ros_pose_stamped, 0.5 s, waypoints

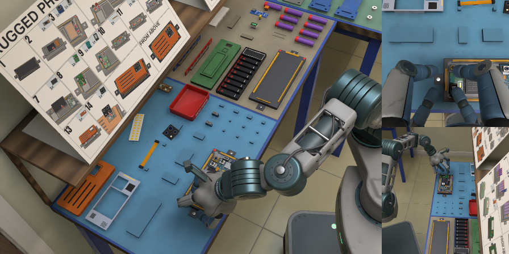R 542 64 53, 46 -21 -86, -85 -39 -36, 41, tips 0 -30 157, 30 0 157, 0 30 157, -31 0 157. Base. Camera 434 551 1061, 12 -58 -81, -99 -10 -8
pose: {position: {x: 0.5418, y: 0.0638, z: 0.0531}, orientation: {x: -0.793, y: 0.550, z: -0.257, w: 0.046}}
gripper: {position: 0.0407}
thumb: {thumb_x: 0.0000, thumb_y: -0.0301, thumb_z: 0.1575}
index: {index_x: 0.0303, index_y: 0.0000, index_z: 0.1575}
middle: {middle_x: 0.0000, middle_y: 0.0296, middle_z: 0.1570}
ring: {ring_x: -0.0307, ring_y: 0.0000, ring_z: 0.1572}
base: {forward: 0.0000, left: 0.0000, turn_left: 0.000}

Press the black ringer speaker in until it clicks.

pose: {position: {x: 0.5420, y: 0.0637, z: 0.0470}, orientation: {x: -0.793, y: 0.550, z: -0.257, w: 0.046}}
gripper: {position: 0.0430}
thumb: {thumb_x: 0.0000, thumb_y: -0.0308, thumb_z: 0.1570}
index: {index_x: 0.0303, index_y: 0.0000, index_z: 0.1569}
middle: {middle_x: 0.0000, middle_y: 0.0312, middle_z: 0.1573}
ring: {ring_x: -0.0308, ring_y: 0.0000, ring_z: 0.1571}
